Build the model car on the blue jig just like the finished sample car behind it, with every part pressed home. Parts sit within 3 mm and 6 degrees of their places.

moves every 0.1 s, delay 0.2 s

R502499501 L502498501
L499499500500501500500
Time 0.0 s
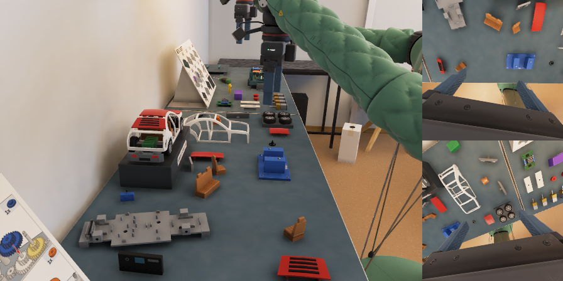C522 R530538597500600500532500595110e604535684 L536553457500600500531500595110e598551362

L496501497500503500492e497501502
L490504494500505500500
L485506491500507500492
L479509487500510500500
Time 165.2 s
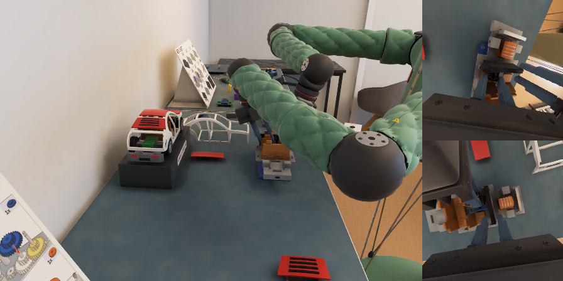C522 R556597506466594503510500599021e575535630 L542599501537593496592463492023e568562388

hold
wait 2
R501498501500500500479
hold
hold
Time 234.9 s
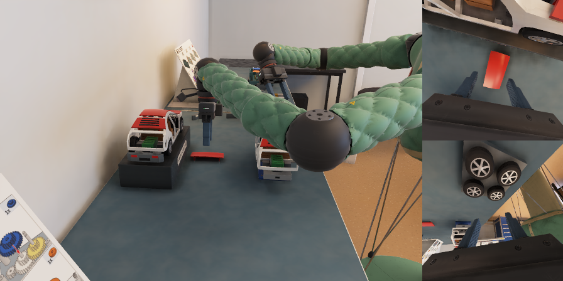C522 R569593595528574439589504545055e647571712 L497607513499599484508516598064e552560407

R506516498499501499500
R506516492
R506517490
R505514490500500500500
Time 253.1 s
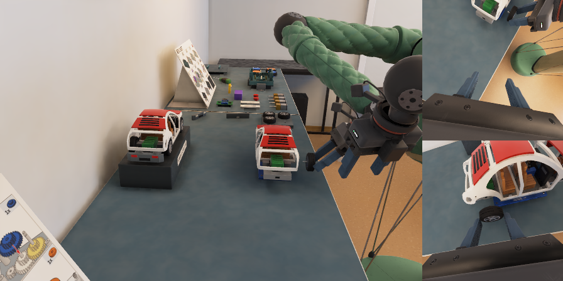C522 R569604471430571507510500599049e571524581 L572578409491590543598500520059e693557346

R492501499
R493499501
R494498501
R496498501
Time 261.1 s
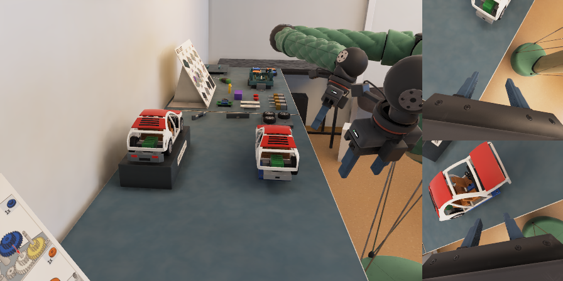C522 R579590510458589484532531589047e577538639 L572578409491590543598500520059e694556346

R506491545490506487503
R505494545490506487500
R503496546490506487500
R500499546491506487500
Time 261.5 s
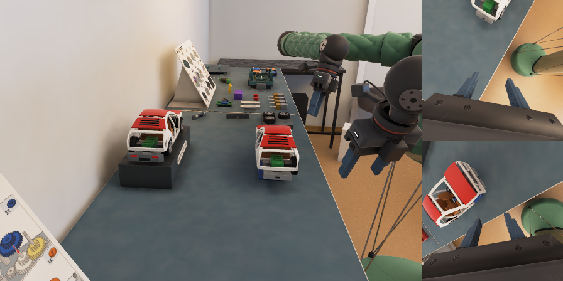C522 R581586529474592473547537580050e591547666 L572578409491590543598500520059e694556346

R499502547492507486500
R497504548492507486500
R496505548492507487504e547516538
R496506549493507487500
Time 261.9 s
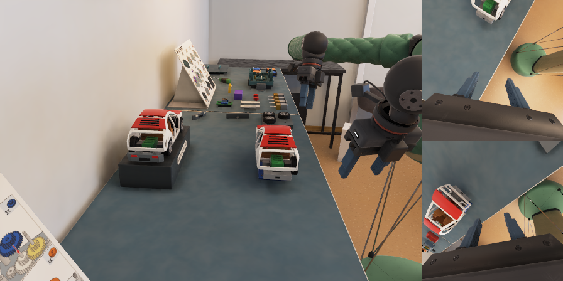C522 R581587549489592462562536570050e610556689 L572578409491590543598500520059e694556346

R495506549493506487500
R494506550493506486500
R495506550493506486500
R495506549494506486500e536506518
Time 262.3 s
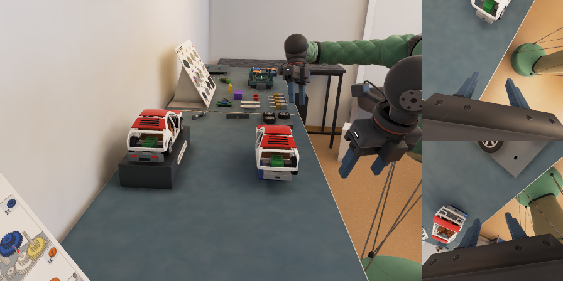C522 R578590571503588452575530559054e631563705 L572578409491590543598500520059e694556346

R495505548495506485503
R495504549495506485500
R496504547495505486500
R496504542496504488500
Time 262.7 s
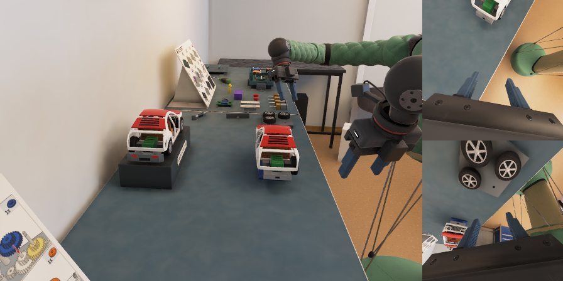C522 R576592592516581444585517549057e648566715 L572578409491590543598500520059e694556346

R497504535497504489500
R498505526497503492500e509500503
R500508518498502494500
R502512510499502496500
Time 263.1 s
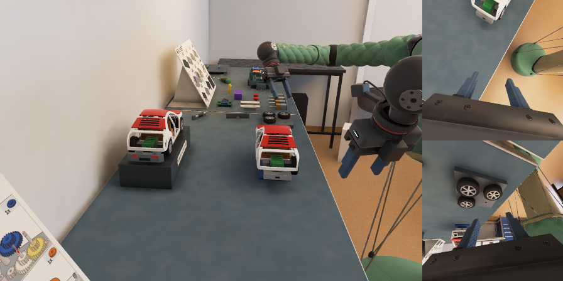C522 R574594608526574437590504543057e658568718 L572578409491590543598500520059e694556346

R503515502499501497500
R504517496
R505518493
R505516493
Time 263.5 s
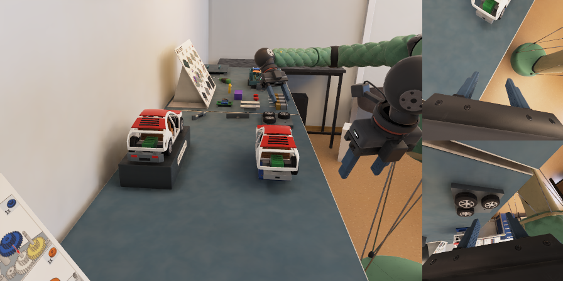C522 R574600611529570435591500541057e661569719 L572578409491590543598500520059e694556346

R503510496
R502504498
hold
hold
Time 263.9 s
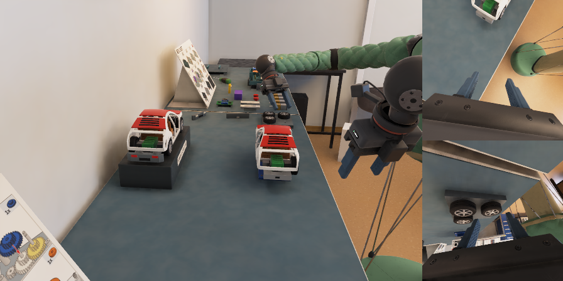C522 R575606609529570435591500541057e661573718 L572578409491590543598500520059e694556346

hold
R502502498
R504506495
R504507494
R504505494
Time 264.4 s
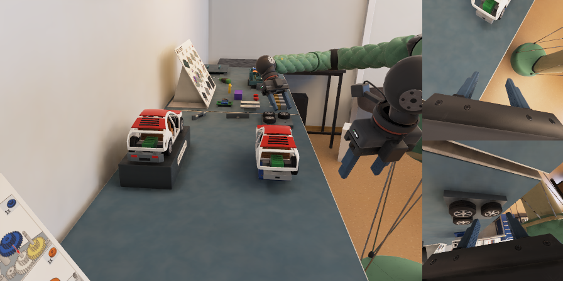C522 R575607608529571435591500541057e661573718 L572578409491590543598500520059e694556346

R503504495
R503504496
R502502498
hold
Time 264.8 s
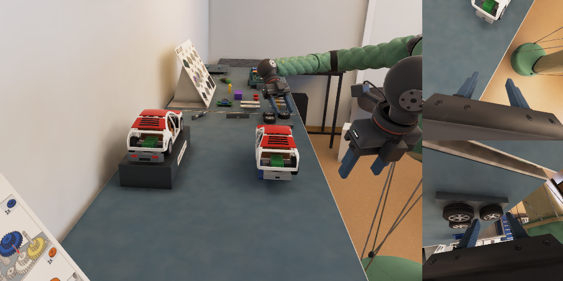C522 R577610605529571435591500541057e661575718 L572578409491590543598500520059e694556346

hold
R501499501500500501460
R501499501500500501460
R501498500500500500460
R501498500500500500460
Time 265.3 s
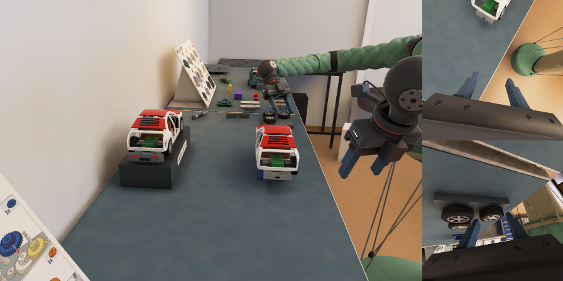C522 R577611605529571435591500541057e661575718 L572578409491590543598500520059e694556346

R501499501500500500490
R501499501500500500490
R502499500500500500490
hold
R501499501
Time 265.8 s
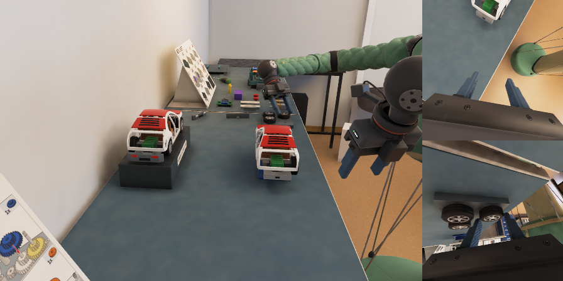C522 R577611605529571436591500541049e661575718 L572578409491590543598500520059e694556346

hold
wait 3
R501496500
R501493500
R501492501
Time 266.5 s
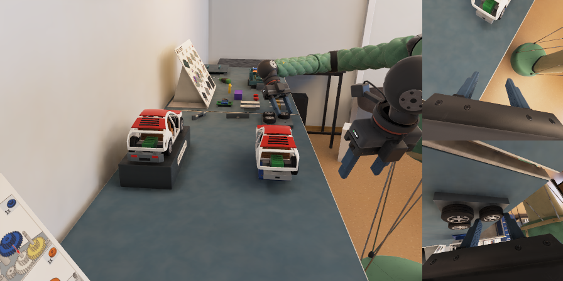C522 R577611605529571436591500541049e661575718 L572578409491590543598500520059e694556346

R502493501
R502493500e498495501
R501492500
R501489499
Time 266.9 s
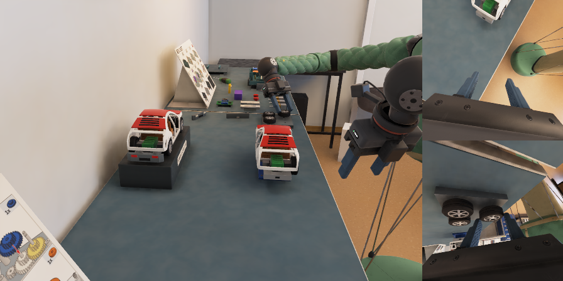C522 R577608605529571436591500541049e660574718 L572578409491590543598500520059e694556346

R503486498
R504480497
R504475495
R504474492500500501500
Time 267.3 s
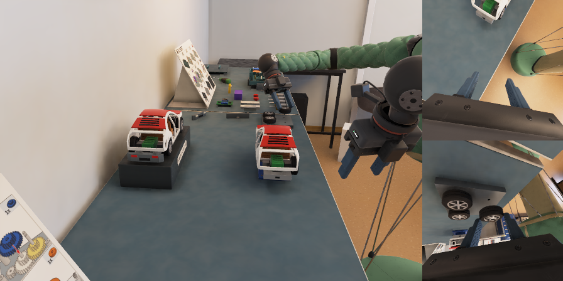C522 R577603604529571436591500541049e660572718 L572578409491590543598500520059e694556346

R504477490501499503500
R504482487502497507500
R504489483503496510500
R504495479504495512500e485494495
